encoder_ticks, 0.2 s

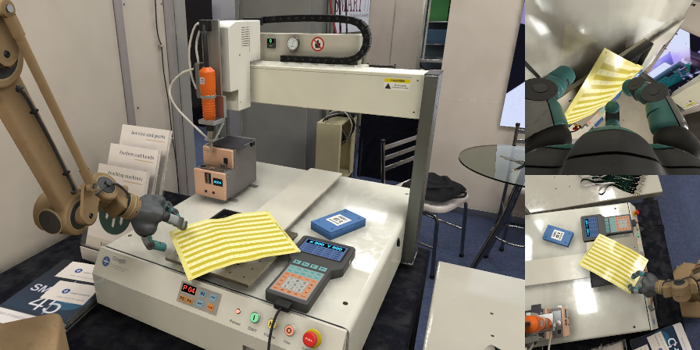R joints -55 29 160 -39 52 59, 418 372 93, 76 23 -61, 61 7 79, 56, tips 0 -63 120, 23 13 120, -23 13 120. Torso joints 178. Camera 324 -603 595, 30 88 -36, 95 -33 -1
1419,2380,3868,1605,2639,2718,56,0,-63,120,23,13,120,-23,13,120,178

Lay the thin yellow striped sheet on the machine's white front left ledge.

1433,2427,3890,1615,2632,2704,57,0,-63,120,23,13,121,-23,13,121,178
